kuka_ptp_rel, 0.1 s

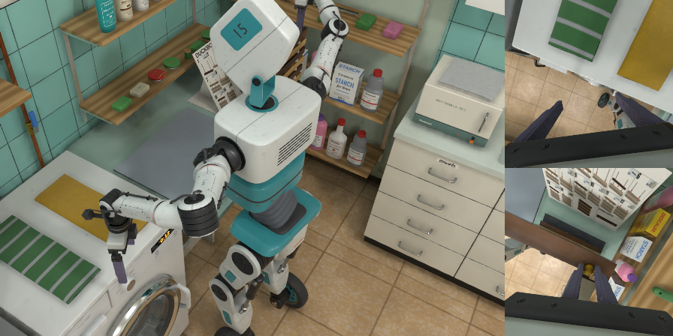R joints 128 71 -105 48 -95 114 -51, 389 -662 1139, 0 0 -100, 43 -90 0, 26. L joints 55 136 -77 130 101 -65 35, 149 517 947, 0 0 -100, 64 -77 -1, 128. Torso joints 382. Base. Camera -671 1008 2254, 43 -57 -71, -77 -64 5

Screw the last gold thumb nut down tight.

R: PTP_REL {A1 -0.32, A2 -0.13, A3 0.34, A4 -0.18, A5 -0.12, A6 0.00, A7 5.91}
R: GRIP(22.9)
L: PTP_REL {A1 -0.02, A2 -0.05, A3 0.03, A4 -0.01, A5 -0.01, A6 -0.02, A7 0.05}
